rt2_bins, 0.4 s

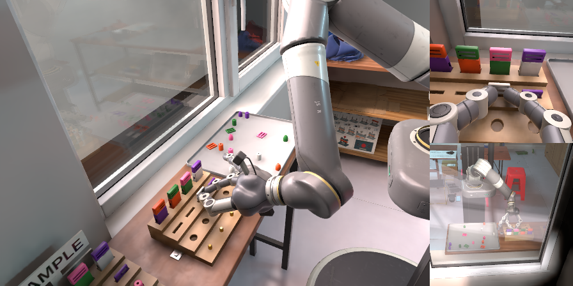R 544 257 60, 91 -5 -41, -6 -100 0, 7, tips 0 -17 176, 30 115 165, 0 13 178, -30 114 165. Camera 271 692 552, 40 -72 -56, -90 -44 -8

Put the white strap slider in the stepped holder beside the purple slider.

0 127 129 126 128 128 128 255 128 128 128 128 128 128 128 128 128 128 128 128
